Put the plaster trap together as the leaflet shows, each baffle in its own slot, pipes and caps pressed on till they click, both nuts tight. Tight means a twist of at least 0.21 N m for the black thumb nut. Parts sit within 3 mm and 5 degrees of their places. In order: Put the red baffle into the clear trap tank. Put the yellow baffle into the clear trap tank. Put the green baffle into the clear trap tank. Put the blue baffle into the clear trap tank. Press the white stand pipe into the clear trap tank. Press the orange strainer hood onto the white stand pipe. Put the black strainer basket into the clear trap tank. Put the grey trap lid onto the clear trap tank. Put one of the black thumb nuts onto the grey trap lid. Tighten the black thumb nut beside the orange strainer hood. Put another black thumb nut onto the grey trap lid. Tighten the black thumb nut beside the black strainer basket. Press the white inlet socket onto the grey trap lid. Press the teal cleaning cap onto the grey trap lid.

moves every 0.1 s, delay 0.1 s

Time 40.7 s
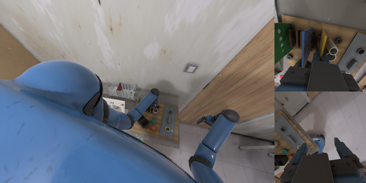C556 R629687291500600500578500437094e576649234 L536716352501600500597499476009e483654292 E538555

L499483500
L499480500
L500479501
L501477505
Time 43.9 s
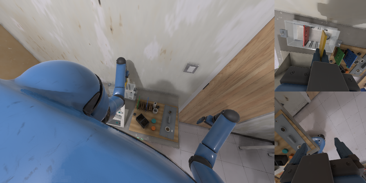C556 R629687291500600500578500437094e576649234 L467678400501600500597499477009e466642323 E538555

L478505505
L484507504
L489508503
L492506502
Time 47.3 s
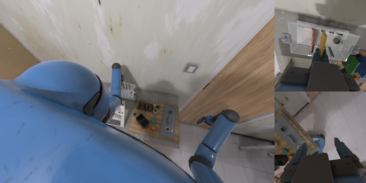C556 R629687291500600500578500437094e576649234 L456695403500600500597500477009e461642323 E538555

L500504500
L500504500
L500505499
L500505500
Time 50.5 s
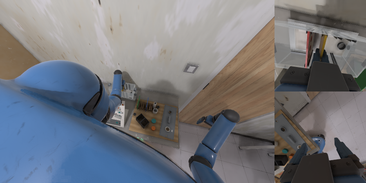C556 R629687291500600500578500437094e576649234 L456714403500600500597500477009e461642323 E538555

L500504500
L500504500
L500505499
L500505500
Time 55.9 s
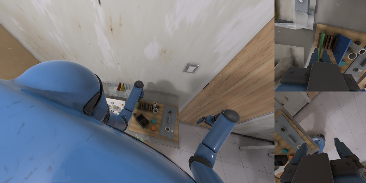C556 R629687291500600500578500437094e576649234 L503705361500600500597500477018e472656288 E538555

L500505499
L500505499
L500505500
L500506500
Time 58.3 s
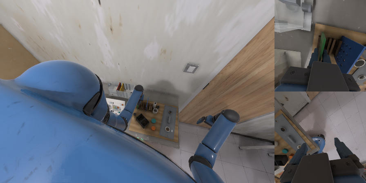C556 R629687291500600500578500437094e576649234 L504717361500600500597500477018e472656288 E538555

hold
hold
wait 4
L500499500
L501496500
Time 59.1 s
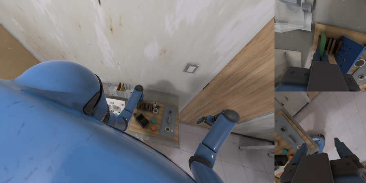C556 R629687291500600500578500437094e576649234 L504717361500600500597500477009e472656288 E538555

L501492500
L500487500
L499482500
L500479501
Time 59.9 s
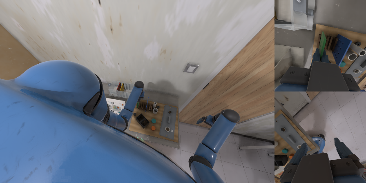C556 R629687291500600500578500437094e576649234 L504705362500600500597500477009e472656289 E538555

L503473520502500500500
L503471524502500499500
L503471526
L502472527501500500500
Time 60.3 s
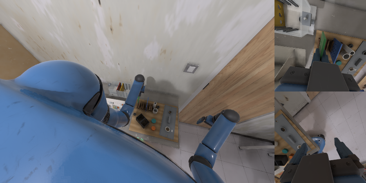C556 R629687291500600500578500437094e576649234 L505692371501600502597500477009e475654298 E538555

L500475526502500500500
L495479526
L488484526500500500500
L481490526499500500500
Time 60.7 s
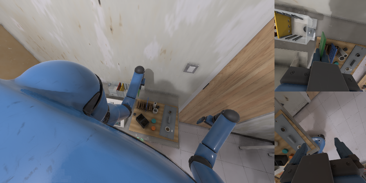C556 R629687291500600500578500437094e576649234 L505682382501600504597500477009e478649309 E538555

L475495524499500501500
L471497521499500501500
L468498517499500500500
L465499513499500500500
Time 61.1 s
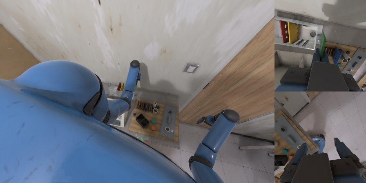C556 R629687291500600500578500437094e576649234 L495679393500600502597500477009e476644318 E538555

L464499511
L465500510
L466501509499500501500
L471503507
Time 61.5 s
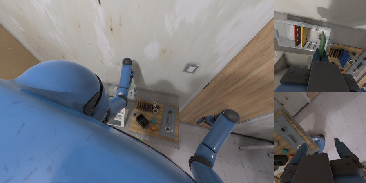C556 R629687291500600500578500437094e576649234 L479679399501600500597499477009e470643322 E538555

L477505505
L482506504
L486506503
L491506501
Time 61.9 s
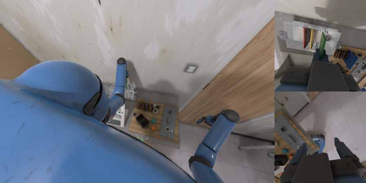C556 R629687291500600500578500437094e576649234 L468681402500600499597500477009e466641324 E538555

L494504501
L497502500
hold
hold
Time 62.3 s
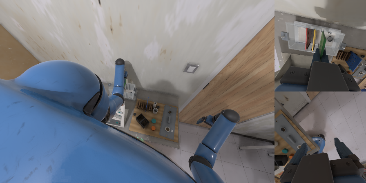C556 R629687291500600500578500437094e576649234 L465683403500600500597500477009e465641324 E538555

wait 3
L500500500
L500501500
L501503499
L501504499
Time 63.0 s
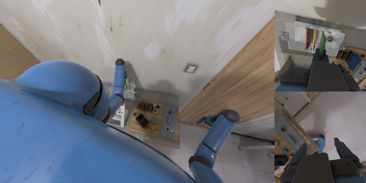C556 R629687291500600500578500437094e576649234 L465684403500600500597500477009e465641324 E538555

L500505499
L499505499
L500505500
L500504500
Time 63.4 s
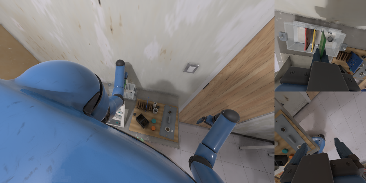C556 R629687291500600500578500437094e576649234 L465686402500600500597500477009e465642323 E538555

L500504500
L500505499
L500505499
L500505500
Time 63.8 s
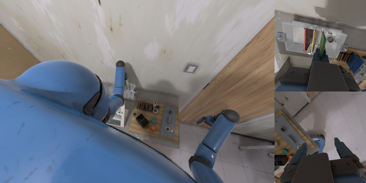C556 R629687291500600500578500437094e576649234 L465689402500600500597500477009e465642323 E538555

L500505500
L500505500
L500505500
L500504500
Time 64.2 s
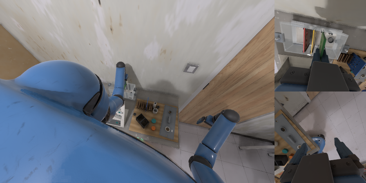C556 R629687291500600500578500437094e576649234 L465691402500600500597500477009e465642323 E538555

L500504499
L500505499
L500505500
L500504500
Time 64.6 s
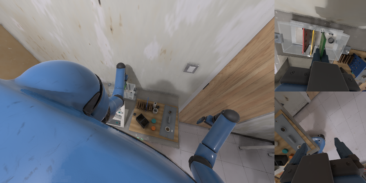C556 R629687291500600500578500437094e576649234 L465694402500600500597500477009e465643322 E538555

L500504500
L500505499
L500505499
L500505500
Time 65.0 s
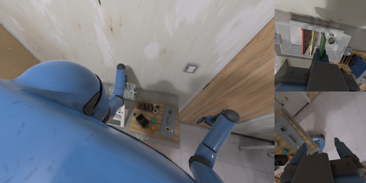C556 R629687291500600500578500437094e576649234 L465696402500600500597500477009e465643322 E538555

L500505500
L500504500
L500505500
L500505500
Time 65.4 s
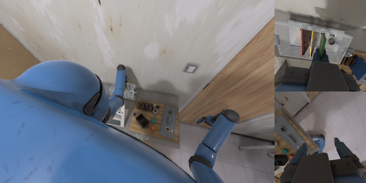C556 R629687291500600500578500437094e576649234 L465698402500600500597500477009e465643322 E538555

L500504499
L500505499
L500505499
L500505500
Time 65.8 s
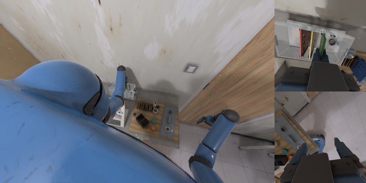C556 R629687291500600500578500437094e576649234 L465701402500600500597500477009e465643322 E538555

L500505500
L500504500
L500504500
L500505500
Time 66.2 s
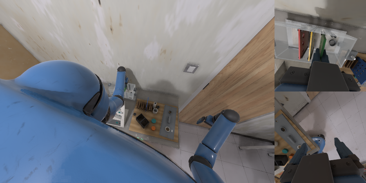C556 R629687291500600500578500437094e576649234 L465704402500600500597500477009e465643322 E538555

L500505500
L500505500
L500505499
L500505499
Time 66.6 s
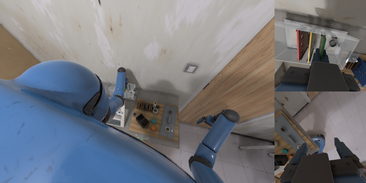C556 R629687291500600500578500437094e576649234 L465706402500600499597500477009e465643322 E538555

L500505499
L500505500
L500505500
L500504500
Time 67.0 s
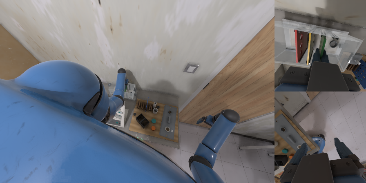C556 R629687291500600500578500437094e576649234 L465709402500600500597500477009e465643322 E538555

L500504500
L500505500
L500505499
L500504499
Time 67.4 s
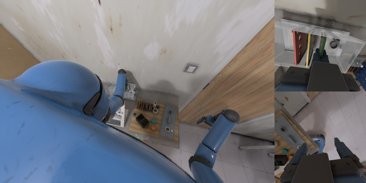C556 R629687291500600500578500437094e576649234 L465711402500600499597500477009e465642323 E538555

L500505499
L500505500
L500504500
L500504500
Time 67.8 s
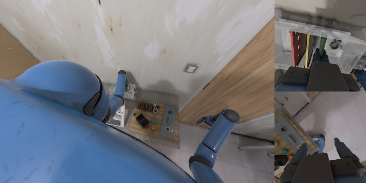C556 R629687291500600500578500437094e576649234 L465714402500600500597500477009e465642323 E538555

L500505500
L500505500
L500505500
L500505499
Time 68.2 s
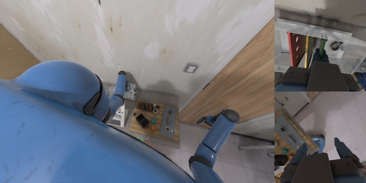C556 R629687291500600500578500437094e576649234 L465716402500600500597500477009e465642324 E538555

L500503499
L500504499
hold
L500500500
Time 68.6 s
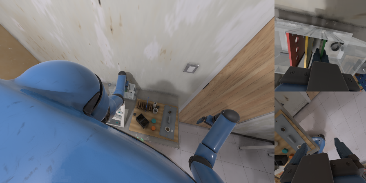C556 R629687291500600500578500437094e576649234 L465717403500600500597500477009e465641325 E538555

hold
hold
hold
hold
hold
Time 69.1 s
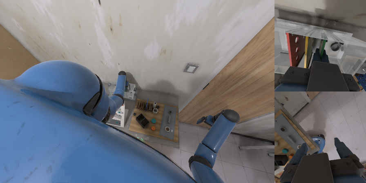C556 R629687291500600500578500437094e576649234 L465717402500600500597500477009e465642324 E538555

L500500499500500500514
L500500499500500500509
hold
hold
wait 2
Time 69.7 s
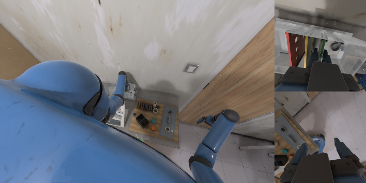C556 R629687291500600500578500437094e576649234 L465717402500600500597500477020e465642324 E538555

hold
hold
L500497500
L500493500
L500489499
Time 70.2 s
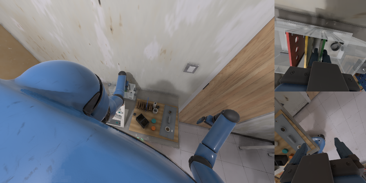C556 R629687291500600500578500437094e576649234 L465716402500600500597500477018e465642324 E538555

L500484499
L500479500
L500476500
L502477498
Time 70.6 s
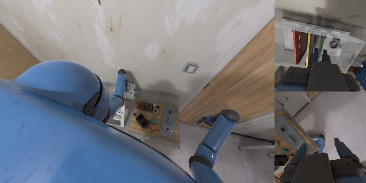C556 R629687291500600500578500437094e576649234 L465708402500600500597500477018e465643322 E538555

L506479496
L511481492
L519485487
L526490482
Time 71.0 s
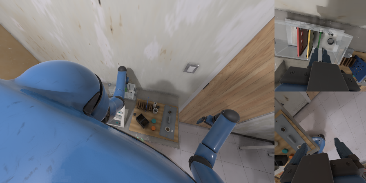C556 R629687291500600500578500437094e576649234 L469699399500600500597500477018e467645319 E538555

L531493479
L534494477
L535495477
L535496476
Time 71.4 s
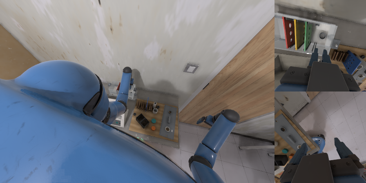C556 R629687291500600500578500437094e576649234 L483696390500600500597500477018e472649311 E538555

L535497475
L534499475500500499500
L533500474
L532501473
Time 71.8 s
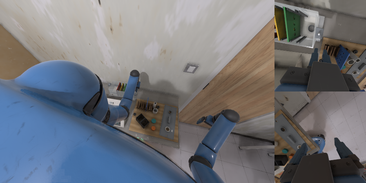C556 R629687291500600500578500437094e576649234 L497695380500600500597500477018e475651305 E538555

L531502473
L531503473
L531504473
L529505474
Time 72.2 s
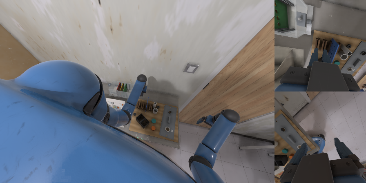C556 R629687291500600500578500437094e576649234 L511696368500600500597500477018e477653297 E538555

L526507478
L521510483
L514512488
L509512493
